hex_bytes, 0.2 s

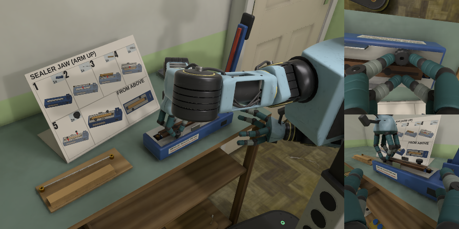R 259 665 803, -98 2 18, 18 -1 98, 112, tips 19 -66 131, 19 66 131, -19 66 131, -19 -66 131. L 30 670 787, 0 100 0, -72 0 -69, 20, tips 18 18 131, 19 -18 131, -19 -6 127, -19 7 127. Base. Camera 757, 2 62 79, 100 -4 0

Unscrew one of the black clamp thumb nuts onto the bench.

8008008008008008000008008008008008008008008008008008008008038068008008027B9F467FF81980C8007DA80C8007DF80C80082280B800800800
